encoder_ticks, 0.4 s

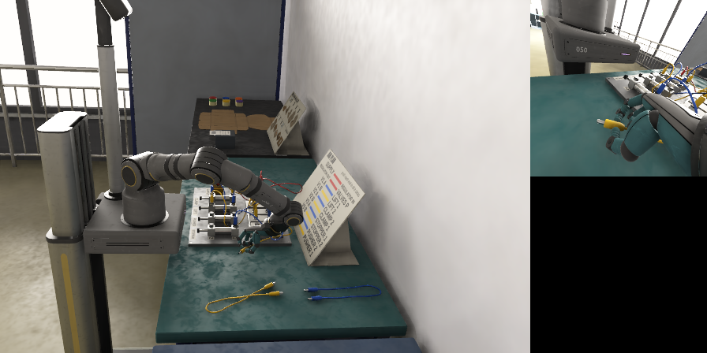R joints 39 67 42 81 -23 89 -106, 381 -53 39, -40 -26 -88, -56 83 0, 1, tips 14 28 90, 19 47 92, 6 37 53. Torso joints 592. Base. Camera 308 -1295 832, 9 92 -39, 100 -8 6
2488,2811,2523,2965,1790,3064,837,1,14,28,90,19,47,92,6,37,53,592,0,0,2048

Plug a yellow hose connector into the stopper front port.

2641,2697,2638,3012,1850,3030,732,0,17,37,86,17,37,86,6,37,53,592,0,0,2048
